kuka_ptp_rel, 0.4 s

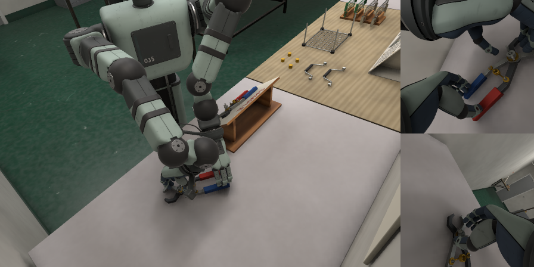R joints 99 -17 -11 41 -66 -95 -144, 500 -106 37, -2 1 -100, -74 -67 1, 33, tips 12 17 104, 17 63 105, 4 62 105, -11 63 102. L joints 121 -5 38 105 37 19 8, 507 15 26, 0 0 -100, -99 11 0, 40, tips 13 -13 104, 18 -67 105, 4 -64 105, -10 -65 102. Torso joints 730. Base. Camera 966 -157 675, -69 21 -69, 39 92 -11

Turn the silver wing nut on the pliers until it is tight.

R: PTP_REL {A1 -0.46, A2 0.98, A3 1.63, A4 -0.03, A5 2.71, A6 -0.25, A7 0.50}
R: GRIP(19.0)
R: SET_thumb({thumb_x 0.1, thumb_y 4.7, thumb_z 0.0})
R: SET_index({index_x 0.0, index_y -3.6, index_z 0.0})
R: SET_middle({middle_x 0.0, middle_y -6.0, middle_z 0.0})
R: SET_ring({ring_x 0.0, ring_y -6.6, ring_z 0.0})
L: GRIP(36.8)
L: SET_thumb({thumb_x -0.3, thumb_y -1.1, thumb_z -0.1})
L: SET_index({index_x -0.1, index_y 2.3, index_z -0.5})
L: SET_middle({middle_x -0.7, middle_y -1.2, middle_z 0.0})
